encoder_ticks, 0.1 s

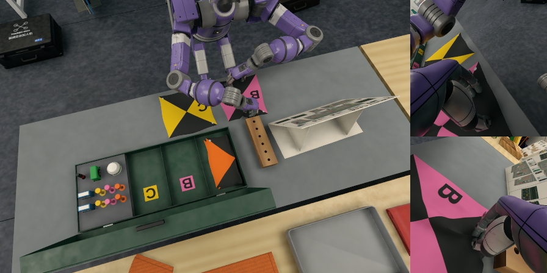R joints 103 24 -56 84 87 -79 -35, 564 3 15, 0 1 -100, 7 100 1, 1, tips 16 42 122, 21 56 124, 4 59 124, -13 54 122. L joints 109 43 -73 129 90 -65 -11, 377 5 19, 0 -1 -100, 5 100 -1, 47, tips 15 -16 124, 21 -78 125, 4 -78 125, -12 -78 122. Torso joints 257. Base. Camera 1042 -327 1022, -37 8 -93, 26 96 -2
3223,2318,1408,3005,3033,1149,1651,1,16,42,122,21,56,124,4,59,124,-13,54,122,3293,2543,1214,3511,3072,1313,1924,47,15,-16,124,21,-78,125,4,-78,125,-12,-78,122,257,0,0,2048

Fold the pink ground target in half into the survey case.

3223,2318,1407,3005,3033,1149,1651,0,16,43,122,21,55,124,4,59,125,-13,55,122,3289,2543,1212,3511,3067,1316,1922,47,15,-16,124,21,-78,125,4,-78,125,-12,-78,122,257,0,0,2048
